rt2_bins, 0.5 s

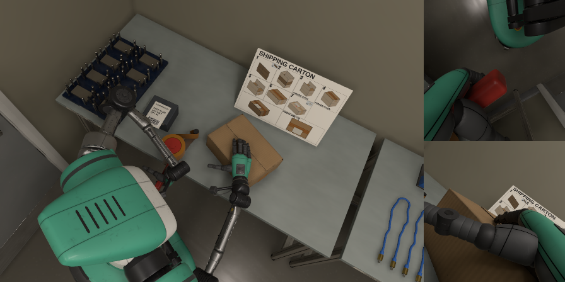R 553 84 892, 42 52 -74, 46 58 67, 80, tips 119 14 59, 25 109 123, 4 111 125, -12 110 120, -29 102 103. L 233 221 818, -41 78 -47, -22 41 88, 96, tips 15 13 123, 21 -105 125, 4 -103 125, -12 -105 122, -28 -102 104. Base. Camera 105 -218 2122, 30 30 -91, 82 -57 8

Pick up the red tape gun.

0 128 128 128 128 128 128 82 128 128 128 119 125 129 129 126 129 127 126 130 128 128 128 128 128 128 128 128 128 50 128 128 128 131 149 132 128 143 127 126 146 129 125 143 133 128 128 128
